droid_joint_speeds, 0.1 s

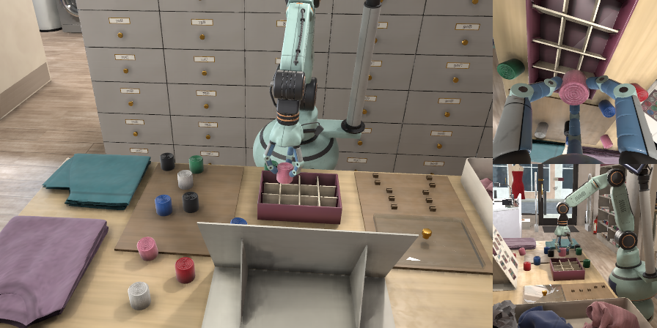R joints 4 -2 118 1 53 10, 354 -29 138, 0 -1 -100, 97 -26 0, 42, tips 0 -30 147, 25 14 146, -25 14 147. Torso joints 180. Base. Camera 1454 -8 822, -85 -10 -52, -12 99 -1

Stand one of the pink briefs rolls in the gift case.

[-0.48, 0.12, -0.16, -0.11, 0.04, 0.54, 0.81, 0.000, 0.000, 0.000, 0.000, 0.000, 0.000, 0.000, 0.000, 0.000, 0.000, 0.000, 0.000, 0.00]
